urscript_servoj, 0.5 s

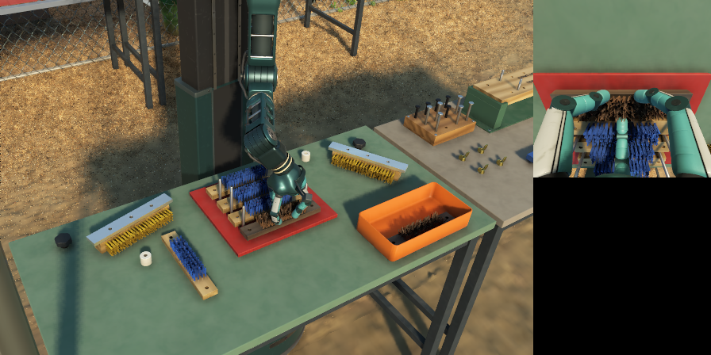R joints 41 -7 97 40 -90 89, 315 -111 57, -1 0 -100, -64 -77 1, 46, tips 0 -29 151, 25 15 151, -30 18 152. Torso joints 834. Base. Camera 1107 -924 1044, -58 54 -61, 66 75 4
servoj([0.7111, -0.1289, 1.6888, 0.6908, -1.5764, 1.5524])
rq_move(176)
set_thumb([0.000, -0.029, 0.151])
set_index([0.025, 0.015, 0.151])
set_middle([-0.030, 0.018, 0.152])
set_torso([0.834])
set_base([0.000, 0.000, 0.0000])

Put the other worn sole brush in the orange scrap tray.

servoj([0.7089, -0.1315, 1.8823, 0.6992, -1.7243, 1.6790])
rq_move(202)
set_thumb([0.000, -0.024, 0.149])
set_index([0.018, 0.011, 0.149])
set_middle([-0.018, 0.010, 0.148])
